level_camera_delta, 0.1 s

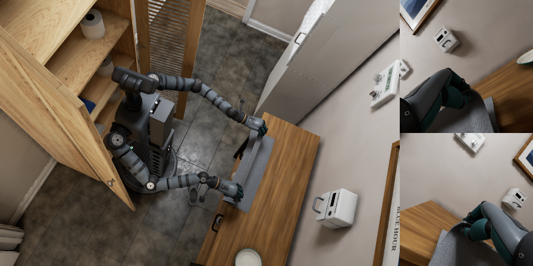R 567 1494 649, 64 72 -27, 66 -70 -27, 0, tips 16 38 125, 23 50 126, 4 49 126, -12 47 122, -28 48 110. L 400 1496 261, 66 72 -24, -67 70 25, 0, tips 15 -37 125, 23 -52 126, 4 -49 125, -13 -47 121, -28 -49 109. Camera 2402, 12 92 38, 99 -13 0

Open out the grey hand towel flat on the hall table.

R521522492501499502500t501520492i498489495m501495497r500500500l500501500 L520522490501492502500t501481493i498512496m501505498r500499500l500499500
